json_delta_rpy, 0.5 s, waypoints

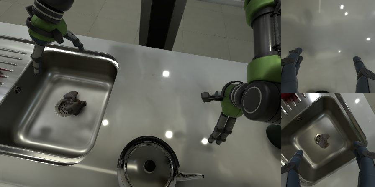R 529 -290 1022, -8 -15 -99, -87 50 0, 126, tips 0 -75 145, 12 73 147, -12 74 146. L 600 221 944, 0 0 -100, -100 0 0, 126, tips 0 75 145, 12 -74 147, -12 -74 147. Camera 849 -5 1410, -53 -3 -85, -17 98 6

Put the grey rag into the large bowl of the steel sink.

{"right": {"position": {"x": -0.6, "y": 0.0, "z": 1.8}, "rotation": {"roll": 0.0, "pitch": 0.2, "yaw": 0.0}, "thumb": {"thumb_x": 0.0, "thumb_y": -0.1, "thumb_z": 0.0}, "index": {"index_x": 0.0, "index_y": 0.5, "index_z": 0.0}, "middle": {"middle_x": 0.0, "middle_y": -0.6, "middle_z": 0.1}}, "left": {"position": {"x": 0.1, "y": 0.0, "z": 0.0}, "rotation": {"roll": 0.0, "pitch": -0.1, "yaw": 0.0}}}
